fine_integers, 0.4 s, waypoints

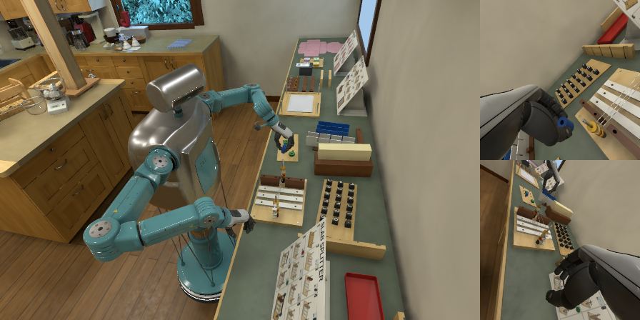R 358 -310 1074, 0 0 -100, 71 70 0, 33, tips 15 23 124, 22 70 125, 4 71 125. L 448 193 1077, -1 -2 -100, -99 12 1, 13, tips 15 -30 124, 21 -59 126, 4 -57 125. Base. Camera 581 -870 1893, -25 73 -63, 96 25 -9
35829,-30963,107449,12095,28975,51,3275,1487,2284,12432,2152,7040,12507,407,7079,12513,44758,19250,107664,20771,-23319,116,1314,1455,-2994,12415,2108,-5898,12558,432,-5717,12507,0,0,0

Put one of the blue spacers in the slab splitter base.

35802,-30935,107422,12093,28972,62,3251,1467,2304,12389,2162,6956,12560,388,7075,12467,44973,16395,105979,21052,-23068,100,25,1674,-4667,11918,2028,-4778,12171,457,-5361,12331,-4,1,0
